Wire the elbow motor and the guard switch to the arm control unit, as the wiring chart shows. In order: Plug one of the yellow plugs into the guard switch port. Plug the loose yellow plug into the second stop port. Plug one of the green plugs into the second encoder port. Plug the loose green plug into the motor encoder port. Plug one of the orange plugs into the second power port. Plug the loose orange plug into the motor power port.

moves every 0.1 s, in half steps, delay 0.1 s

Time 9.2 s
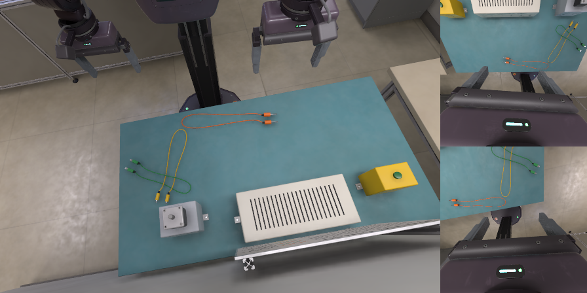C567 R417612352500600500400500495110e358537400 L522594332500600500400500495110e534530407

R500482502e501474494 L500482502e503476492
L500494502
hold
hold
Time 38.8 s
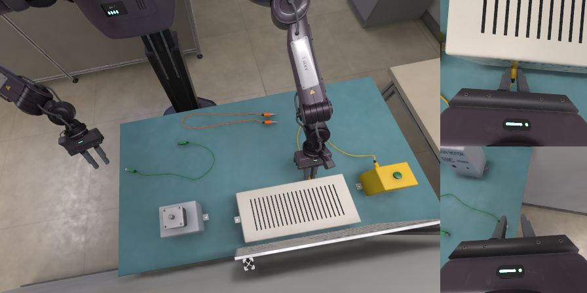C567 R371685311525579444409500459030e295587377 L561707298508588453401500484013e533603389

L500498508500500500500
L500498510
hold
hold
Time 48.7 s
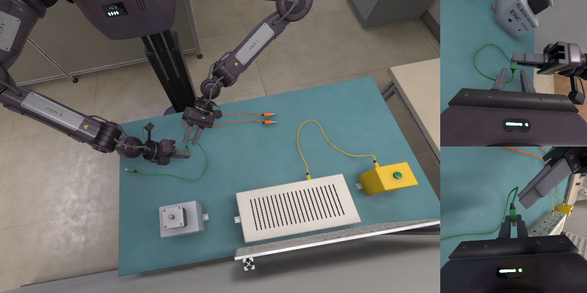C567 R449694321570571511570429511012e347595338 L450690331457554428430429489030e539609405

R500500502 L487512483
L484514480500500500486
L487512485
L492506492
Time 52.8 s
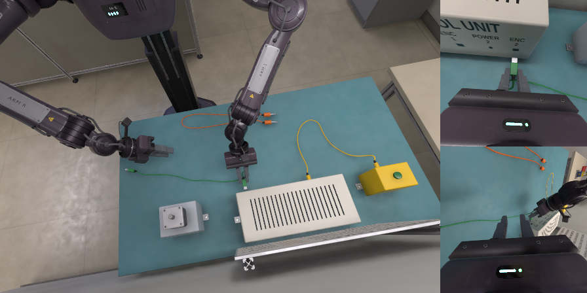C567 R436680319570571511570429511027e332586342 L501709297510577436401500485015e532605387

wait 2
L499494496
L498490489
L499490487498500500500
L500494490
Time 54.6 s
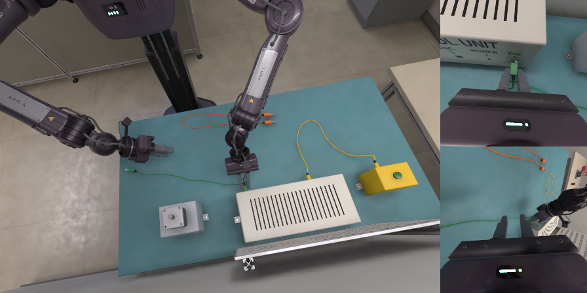C567 R436680319570571511570429511027e332587342 L502708291511576436401501484015e529606385

L503494476496500501500
hold
hold
L498496498498500500500
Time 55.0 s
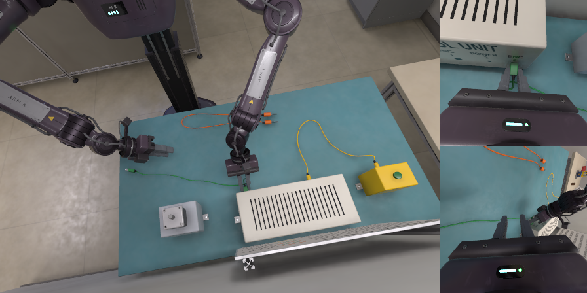C567 R436680319570571511570429511027e332587342 L502708290510576436401500485015e529606384

L498498508500500500500
L498498510
hold
hold
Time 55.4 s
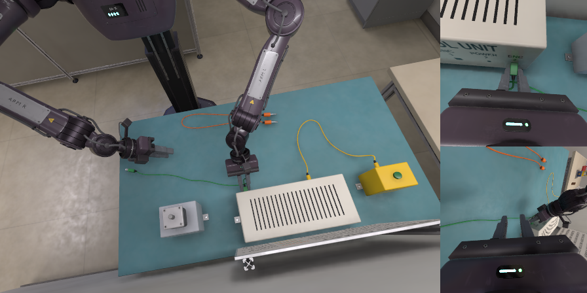C567 R436680319570571511570429511027e332587342 L502708290510576436401500485015e529606385

hold
L496498507500500500514
L497498505
hold
L499498504
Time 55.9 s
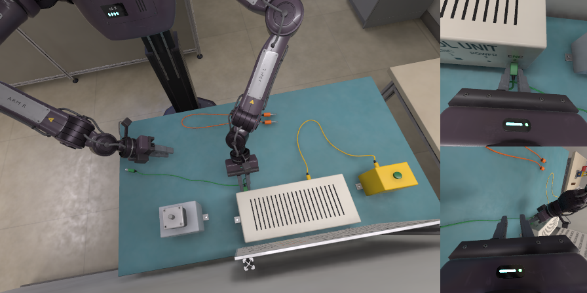C567 R436680319570571511570429511027e331586342 L502708290510576436401500484015e529606385

hold
L500498502
hold
hold
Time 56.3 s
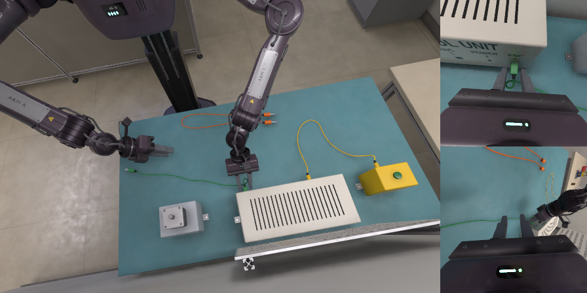C567 R436680319570571511570429511027e331586343 L502708290510576436401500484029e529606385

hold
hold
R486504499499514506500 L497472512e508482502
R471510494499532512500 L492446525500502500500
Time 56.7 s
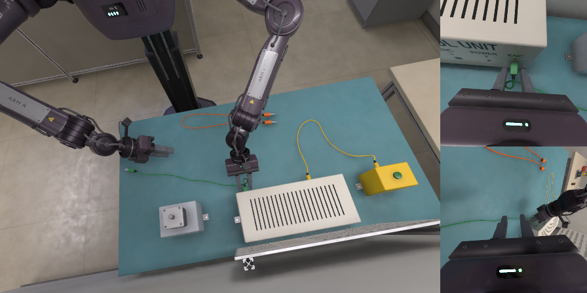C567 R435680319569571510571430510027e332587343 L502707290510576436401500485029e529606385

R455516492500546518500 L479434551500506500500
R442522491501556523500 L463438576502512498500
R439522491505562526500e489496506 L450446585502518498500e533470546
R439524489507562524500e502496498 L445460592504520501500e527474545
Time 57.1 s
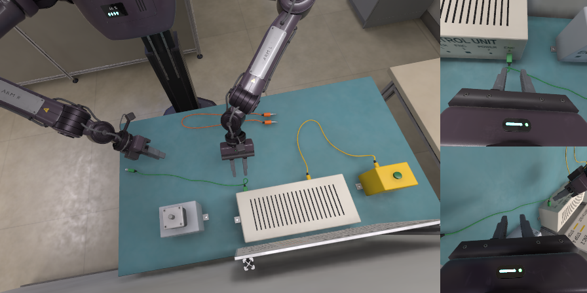C567 R425685317557581487579441480027e325586346 L496694303506577436400501491029e537599393

R439524489509562523500 L442468594504520501500e525482546
R438524493513562523500 L445470590504522501500e519486545
R439522497516562522500 L455474572502518500500e513488534
R439524497518562518500 L468482550502512500500
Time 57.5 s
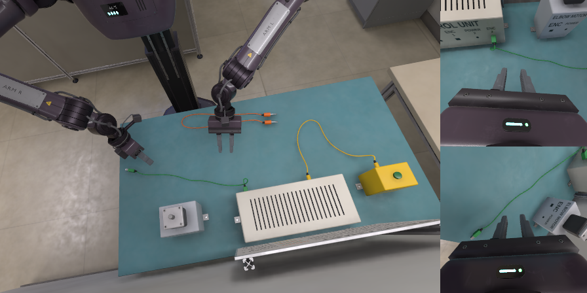C567 R411690314532591473568458440027e326586345 L484687323496579438400500507029e543594404

R439524499521562517500 L484492527
R438524501523562515500 L494498509
R438524501524562511500e516512493
R438528503525562508500e507512497
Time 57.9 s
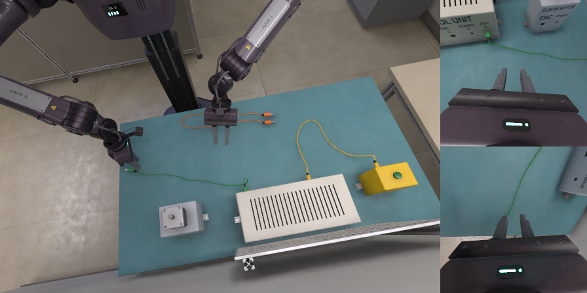C567 R398696314509597479535477409027e329589344 L481685327493579439401500510029e544593408

R434540504525560506500
R434550504524558503500
R444548502518544500500
R459540501511528498500
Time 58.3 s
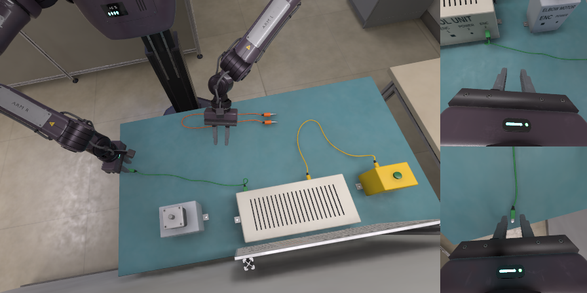C567 R385704314500600494496494400027e329594344 L481685327493579439401500510029e544593407

R477522501504514499500
R493506503
hold
hold
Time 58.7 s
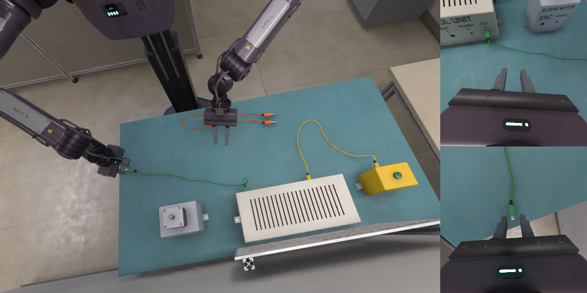C567 R380710314500600500482500402027e327597346 L481685327493579439401500510029e544593407

hold
hold
hold
R501514504
R503530507
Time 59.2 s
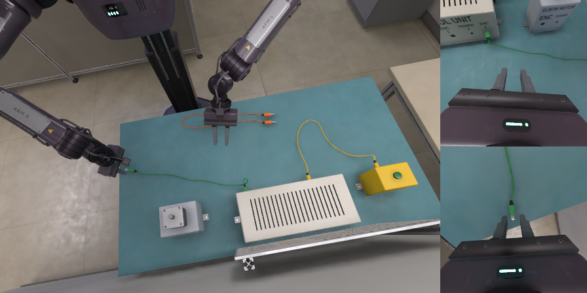C567 R380710314500600499483500402027e327597346 L481685327493579439401500510029e544593407

R500536508
R499530504500500500486
R498520502
R498512500
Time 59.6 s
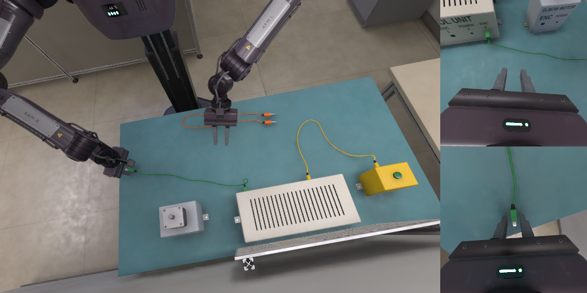C567 R380717315500600500483500402027e330601345 L481685327493579439401500510029e544593407

hold
hold
R500498502500500500486
hold
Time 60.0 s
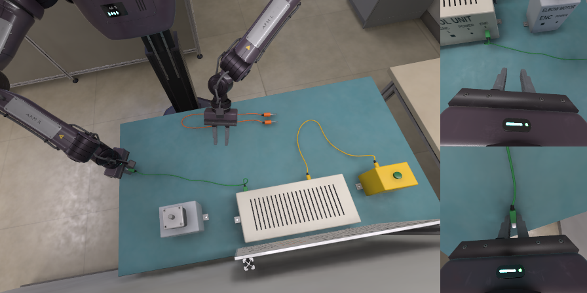C567 R380718315500600500483500402012e330602345 L481685327493579439401500510029e544593407

hold
hold
R500466502e495478497
R502436502498496500500e484462499
R515428499487474501500e486458499
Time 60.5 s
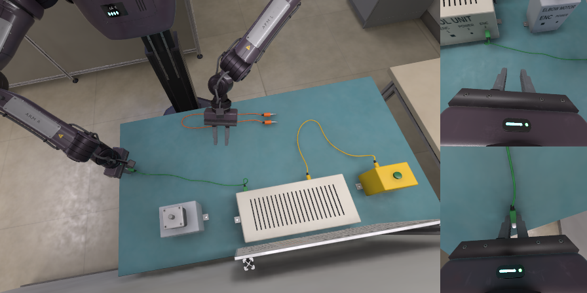C567 R380718315500600500483500401012e330600345 L481685327493579439401500510029e544593407

R531438499479450502500e495462497
R540456496476438499500e497470497
R544476495475434494500e496484501
R546484496473434492500e489490506
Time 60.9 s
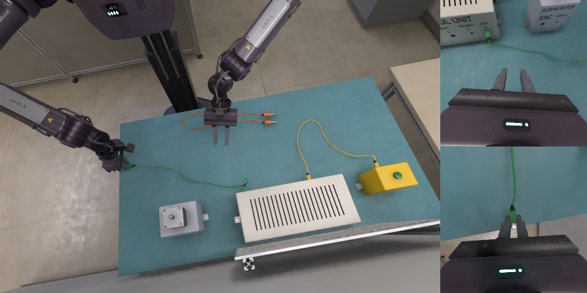C567 R385703314501599489509489401012e327592345 L481685327493579439401500510029e544593407

R546486498474434488500e484490509 L493498503500500502500
R547488502477434485500e477492511 L470500508500496510500
R549488503478434481500e469504518 L442498512502492521500
R549486503480434477500e469516522 L413496514501488533500
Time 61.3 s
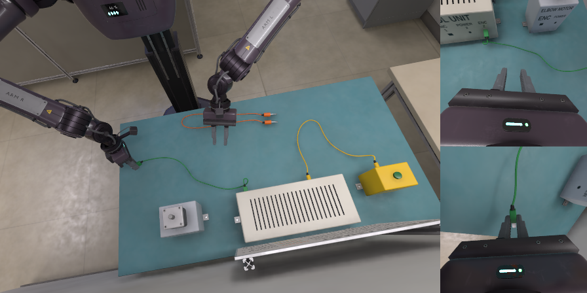C567 R397700313521594474559466426012e323589347 L479685328491579439400496509029e544593407

R548488504485434476500 L392498517499486543500
R550486507487434475500e490518510 L384498517498486547500
R550484507490434473500e497520505 L384496517496484546500
R547486510494434472500 L384496515494484546500
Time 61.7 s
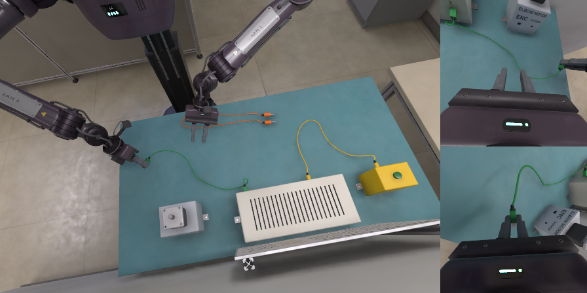C567 R408697314549585480579447468012e318592351 L457685331475574437406467499029e540599401

R544486512498436473500 L385500510494484544500e458564458
R536488512499448477500 L392510490493486539500e444566449
R523492507501464484500 L402520472495490534500e435566451
R509496506502482492500 L427520468495494521500e445550463
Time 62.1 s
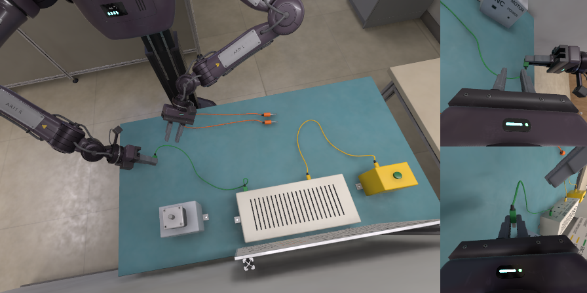C567 R417694316567574502574433503012e322595348 L434685332462562432420441491029e531613391

R503496505 L457516472495496511500e460530475
L481508486497498505500
hold
L502500502500500500500
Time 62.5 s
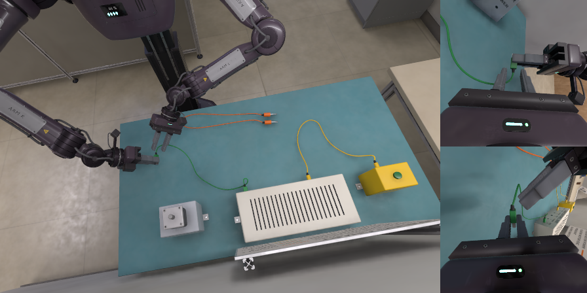C567 R419694316570570511569429511012e324595347 L420690325457554428430429489029e522621385

hold
R500500500
hold
hold
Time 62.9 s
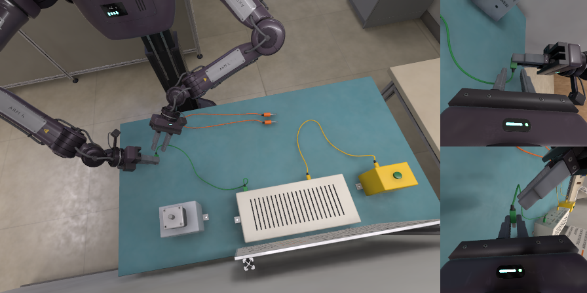C567 R419694316570570511570429511012e324595347 L420690325457554428430429489029e522621385

L502498502
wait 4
R502498502 L502500502
hold
hold
hold
L497504497
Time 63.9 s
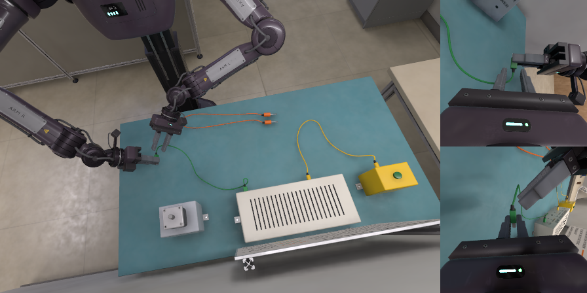C567 R419694316570570511570429511012e324595347 L420690325457554428430429489029e522621385

L492508490
L487512483
L486514479500500500487
L489510483
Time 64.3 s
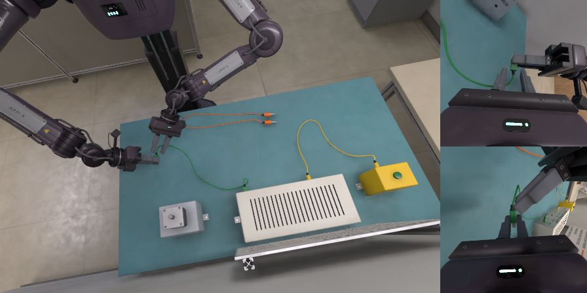C567 R419694316570570511570429511012e324595347 L419692323457554428430430489029e520622384

L493506492
L498502498
hold
hold
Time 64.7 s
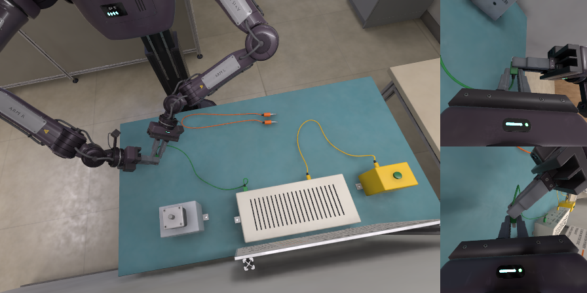C567 R419694316570570511570429511012e324595347 L417694320457555428430430489016e517623383

L500498502500500500484
hold
hold
hold
R502498502500500500515
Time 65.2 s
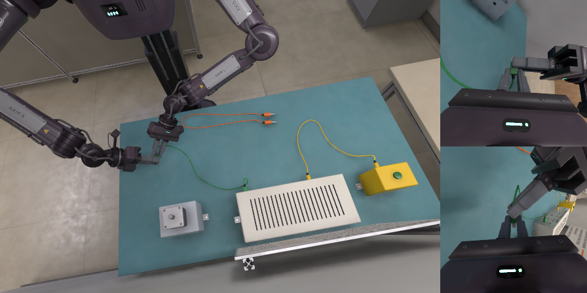C567 R419694316570570511569429511012e324595347 L417694320457555428430430489015e517623383

hold
R500496502
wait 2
R500498502
hold
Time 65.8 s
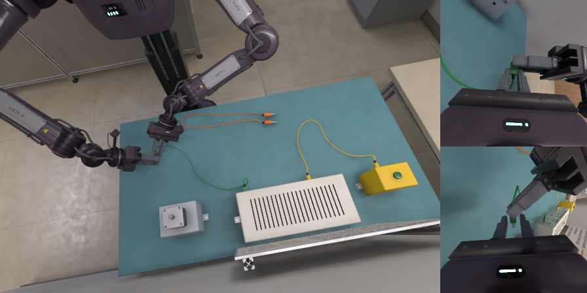C567 R419693316570570511569429511027e324595347 L417694320457555428430430489015e517623383

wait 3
R480478500
R456460496499504504500 L504500501498500498500
R435462496504518521500 L516506491501500486500
R427474498510534539500 L531514478504500472500e500482484
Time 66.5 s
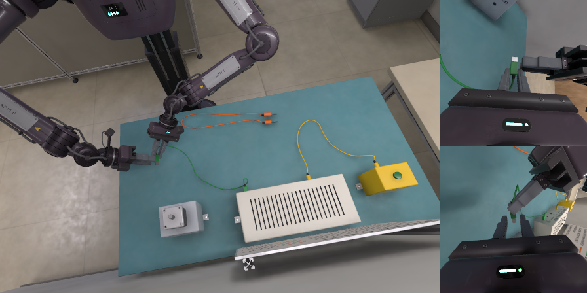C567 R414689315570571510570430510027e320591349 L417694320457555428429430489015e517623383

R431488499514540546500e491456504 L553520465507500459500e495476476
R440498503519542545500e510466492 L567526455509500449500e487480475
R447502507523544544500 L573528448511500443500e477490474
R447502509528546541500 L574528445509500442500e465500472
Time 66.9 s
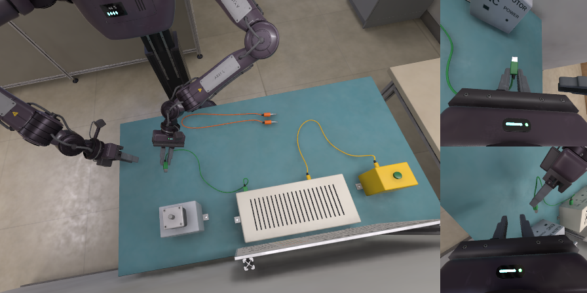C567 R400686315549587502586451485027e316582352 L425698314472566430415450487015e516619379

R449502509533546536500 L571530438507498448500e455504470
R452500512534544532500 L566530431508498455500e450506468
R465498511527536524500 L549526435506500471500e455504474
R477498509519524516500 L530520449503500486500
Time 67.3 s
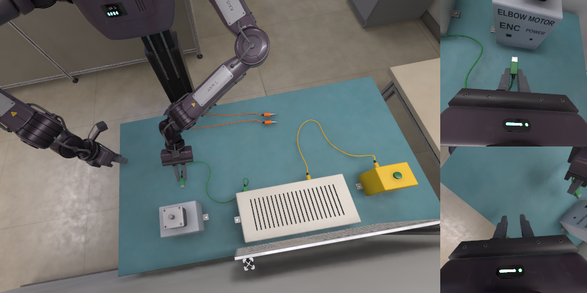C567 R389686317525596510584484448027e321580348 L441705300502576435402489485015e508619372

R490498508510512508500 L517512469499500494500
R499498506 L509506486
L505500497500500500500
R502498502500500500500
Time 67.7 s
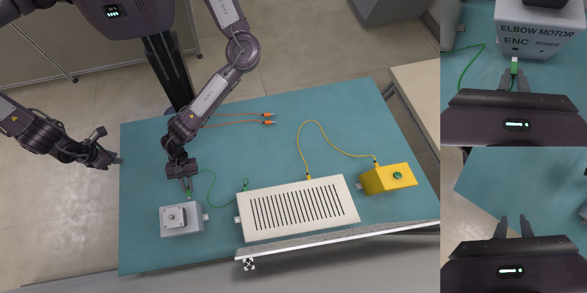C567 R384686318517597519575500434027e323580347 L448709289510577436401500484015e503620370

hold
hold
hold
hold
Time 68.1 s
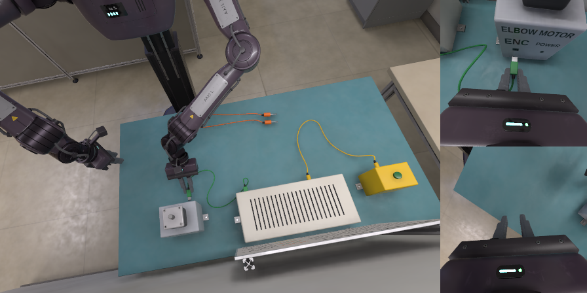C567 R384686318517597519575500434027e323580347 L448709289510577437401500484015e503620370

hold
hold
hold
hold
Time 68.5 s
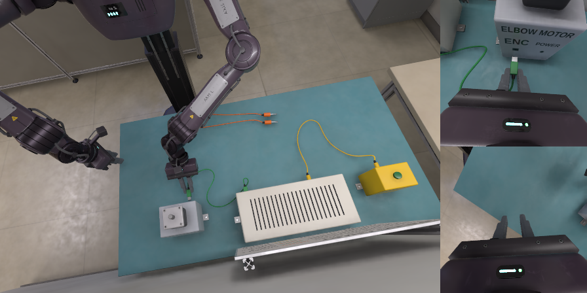C567 R384686318517597519575500434027e323580347 L448709289510577437401500484015e503620370

L501496496
L500492490
L503492488
L505496489
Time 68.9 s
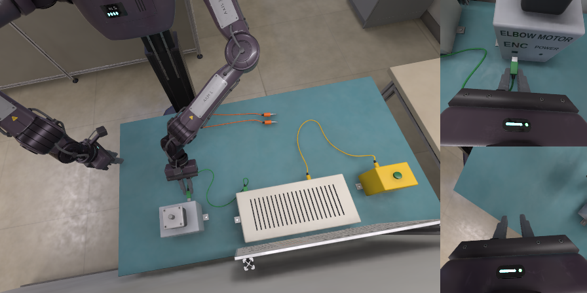C567 R384686318517597519575500434027e323580347 L448708287510577437401500484015e502620369

L504498491
L501498494
L501498496
L501498496
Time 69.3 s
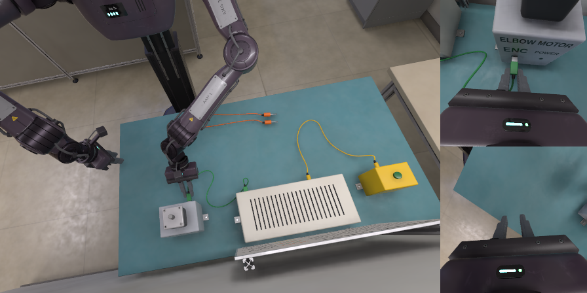C567 R384686318517597519575500434027e323580347 L448708285510577437401500484015e501620369

L501498496
L501498494
hold
hold
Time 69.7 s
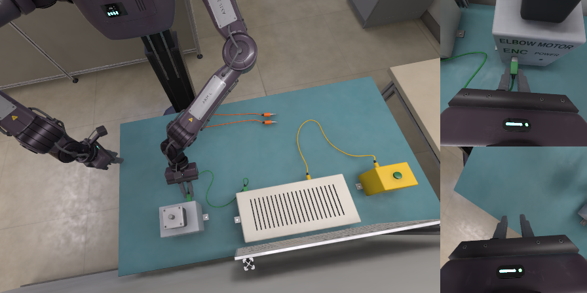C567 R384686318517597519575500434027e324580347 L448708284510577437401500484015e500620369

hold
hold
hold
L505498489498500500500
L507496479
